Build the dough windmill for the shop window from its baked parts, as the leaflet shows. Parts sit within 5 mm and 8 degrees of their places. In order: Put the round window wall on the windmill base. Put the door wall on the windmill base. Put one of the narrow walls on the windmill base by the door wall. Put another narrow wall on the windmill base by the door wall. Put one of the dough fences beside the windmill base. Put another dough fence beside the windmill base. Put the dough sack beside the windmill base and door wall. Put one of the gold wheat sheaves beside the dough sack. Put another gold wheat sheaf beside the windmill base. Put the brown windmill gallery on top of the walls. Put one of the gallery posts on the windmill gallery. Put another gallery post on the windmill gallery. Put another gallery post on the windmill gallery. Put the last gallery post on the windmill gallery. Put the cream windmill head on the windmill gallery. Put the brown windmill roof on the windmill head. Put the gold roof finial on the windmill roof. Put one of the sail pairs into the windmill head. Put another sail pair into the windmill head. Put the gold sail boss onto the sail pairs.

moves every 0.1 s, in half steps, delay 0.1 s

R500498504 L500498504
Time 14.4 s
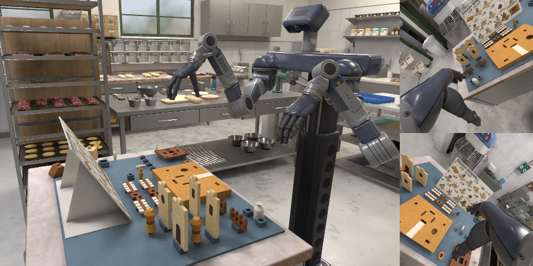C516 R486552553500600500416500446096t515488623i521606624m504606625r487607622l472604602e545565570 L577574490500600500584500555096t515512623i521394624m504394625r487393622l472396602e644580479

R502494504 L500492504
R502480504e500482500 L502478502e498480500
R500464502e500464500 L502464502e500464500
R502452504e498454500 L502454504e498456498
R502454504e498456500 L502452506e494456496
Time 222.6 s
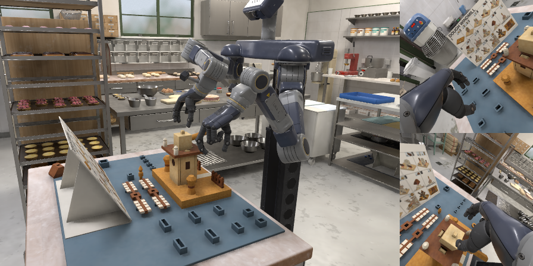C516 R484570526484598491439497579061t515508624i523584625m506584625r490540566l478539559e494508583 L511575468500600500597500525047t515485624i524422625m506422625r490460566l479461560e579584492

R476510542504464500500e464480548 L476438534500514500500e492442456
R478522542506464498500e460494548 L484452526500512502500e500450464
R478528540506466498500e462502548 L492472516e502470480
R478530540504466500500 L498488508500502500500
R476528540504464500500
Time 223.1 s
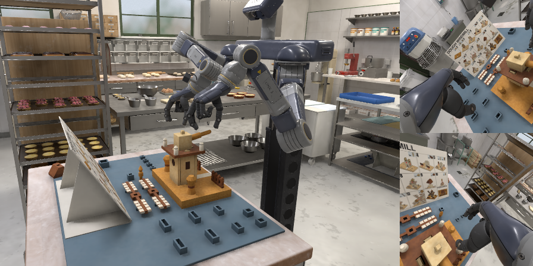C516 R477574537488599491416495554061t515508624i523584625m506584625r490540566l479539560e484503597 L505561476500600500599500513047t515485624i524422625m506422625r490460566l479461560e577571481

R476528542504464498500
R476528542504464498500e468506558
R478528542504466500500e466516560
R478530540504466500500e464528562
R476530540504464500500
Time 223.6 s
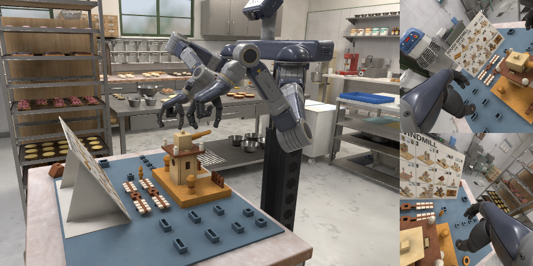C516 R471582548492599491403494523061t515508624i523584625m506584625r490540566l479539560e475503613 L505561476500600500599500513047t515485624i524422625m506422625r490460566l479461560e577570481

R476530540504464498500
R478528540504466498500
R478528540504466500500
R476530542502464500500e494500566
R478530542502464498500
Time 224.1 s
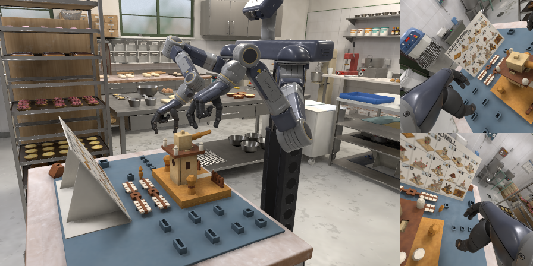C516 R464590558495600494401495489061t515508624i523584625m506584625r490540566l479539560e469506630 L505561476500600500599500513047t515485624i524422625m506422625r490460566l479461560e577570481

R478528542504464500500
R478528540504466500500
R476528538504466498500e500526572
R476530540504464498500e502530574
R476528540504464500500e508520564
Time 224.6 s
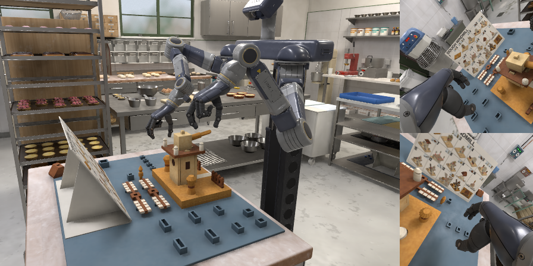C516 R458599568499600496410497456061t515508624i523584625m506584625r490540566l479539560e469509649 L505561476500600500599500513047t515485624i524422625m506422625r490460566l479461560e577570481

R478526540502466500500e510524558
R480528536502468500500e510526554
R484524530504472500500e508518538
R488518524502478500500e508508526
R492508514500488500500e504502512
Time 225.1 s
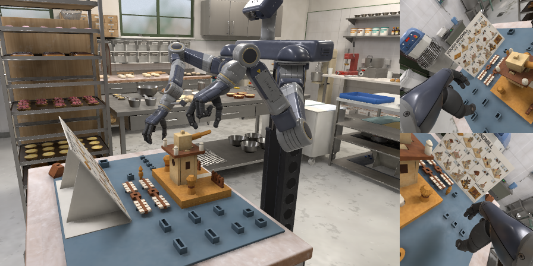C516 R452607578500600500428500430061t515508624i523584625m506584625r490540566l479539560e471515665 L505561476500600500599500513047t515485624i524422625m506422625r490460566l479461560e577570481

Re500502502
hold
hold
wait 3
R504500500 L502500500
hold
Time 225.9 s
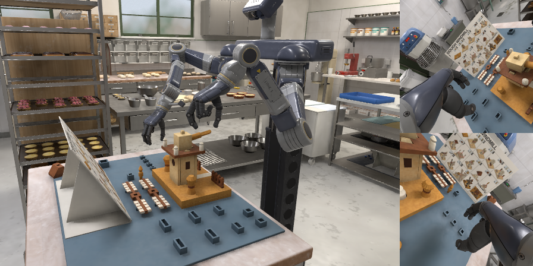C516 R451608580500600500432500426061t515508624i523584625m506584625r490540566l479539560e472515666 L505561476500600500599500513047t515485624i524422625m506422625r490460566l479461560e577570481

hold
hold
Re500506502
Re500524512
Re502542522
Re502548522
